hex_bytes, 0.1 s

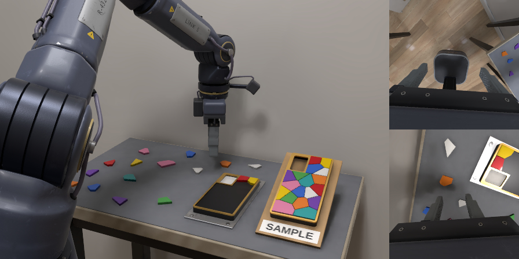R 41 383 969, 0 100 0, 0 0 -100, 47. L -512 186 798, 0 100 0, 93 0 37, 110. Base. Camera 437, 0 33 94, 100 0 0

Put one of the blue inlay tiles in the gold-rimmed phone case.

7686F58377F98007BB933800800800800800800000800800800
